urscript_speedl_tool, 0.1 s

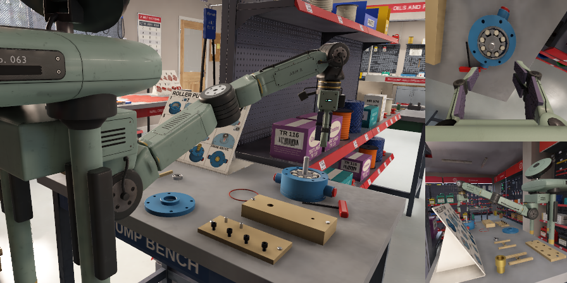R 342 219 979, 0 100 0, 26 0 97, 68. Base. Camera 399, 1 24 97, 100 -3 0

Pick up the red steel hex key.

speedl(in_tool([-0.033, -0.035, 0.012, 0.00, 0.00, 0.60]), a=5)
rq_move(111)
set_base([0.000, 0.000, 0.00])
